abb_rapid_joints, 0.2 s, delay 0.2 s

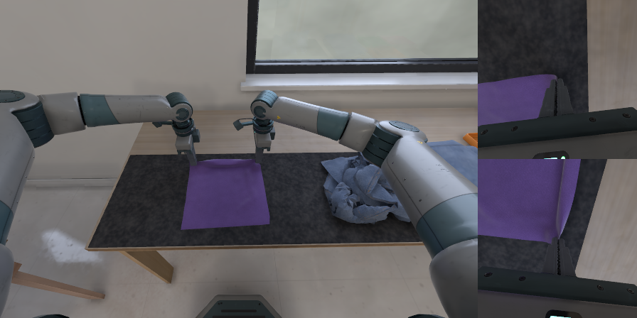R joints 72 21 -82 84 -109 88 -31, 661 -78 43, 3 0 -100, 100 5 3, 2. L joints 85 33 -104 92 84 -73 -27, 646 181 45, 3 0 -100, 100 4 3, 2. Torso joints 727. Base. Head 0 49. Camera 136 0 649, 65 0 -76, 0 -100 0
T_ROB_R: MoveAbsJ [71.8,20.9,-82.1,84.2,-108.6,88.5,-30.5], vmax, fine, tool0;
T_ROB_R: g_MoveTo 2.2;
T_ROB_L: MoveAbsJ [85.4,32.8,-104.1,92.0,83.8,-72.8,-26.8], vmax, fine, tool0;
T_ROB_L: g_MoveTo 2.5;
Set_torso [727.0];
Set_base [0.0,0.0,0.0];
Set_head [0.0,48.8];

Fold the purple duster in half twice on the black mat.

T_ROB_R: MoveAbsJ [74.3,25.3,-80.8,99.4,-107.9,93.1,-20.6], vmax, fine, tool0;
T_ROB_R: g_MoveTo 0.0;
T_ROB_L: MoveAbsJ [89.8,37.4,-103.1,107.1,81.4,-75.8,-16.5], vmax, fine, tool0;
T_ROB_L: g_MoveTo 0.0;
Set_base [-0.3,0.1,0.0];
